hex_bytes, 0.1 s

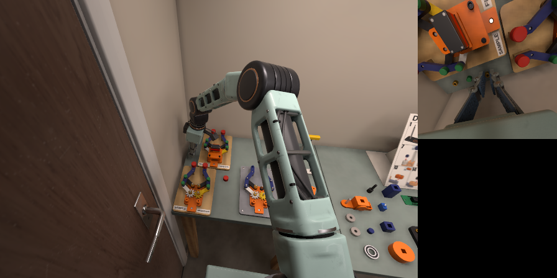R -75 711 587, -17 99 4, -24 0 -97, 13. Base. Camera 1536, 0 73 69, 100 0 0

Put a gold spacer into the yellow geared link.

800800800800800800F0C800800800
